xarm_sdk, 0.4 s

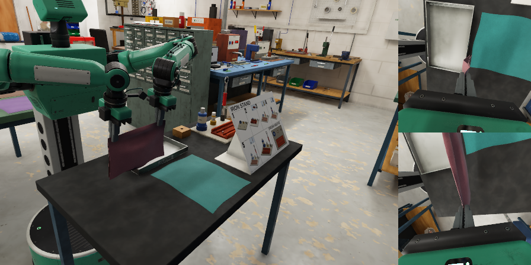R 582 -104 1035, -16 -1 -99, 99 -1 -16, 2. L 581 94 1037, -16 1 -99, 99 -1 -16, 2. Base. Camera 1272 -530 1404, -57 72 -40, 77 64 6
right.set_servo_cartesian([581.6, -104.2, 1034.8, -170.7, 0.9, 89.8])
right.set_gripper_position(18)
left.set_servo_cartesian([580.9, 93.9, 1036.8, -170.8, -0.2, 89.2])
left.set_gripper_position(17)
base.move(0.0, 0.0, 0.0)

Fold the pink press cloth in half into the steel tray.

right.set_servo_cartesian([503.7, -42.9, 1032.1, -165.9, -0.2, 92.6])
right.set_gripper_position(8)
left.set_servo_cartesian([502.9, 155.0, 1033.8, -165.9, -0.3, 89.2])
left.set_gripper_position(0)
base.move(-0.1, -0.2, 0.0)
